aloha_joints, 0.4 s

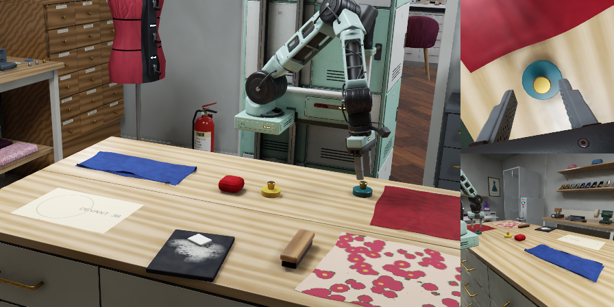R joints -83 38 -37 111 48 37 114, 497 300 67, 2 17 -98, 99 -17 -1, 52. Torso joints 698. Camera 2324 608 724, -88 -36 -32, -39 92 3
[-1.451, 0.671, -0.654, 1.942, 0.844, 0.651, 1.988, 0.47, 0.698]

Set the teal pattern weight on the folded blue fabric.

[-1.406, 0.717, -0.603, 1.937, 0.893, 0.609, 1.940, 0.47, 0.698]
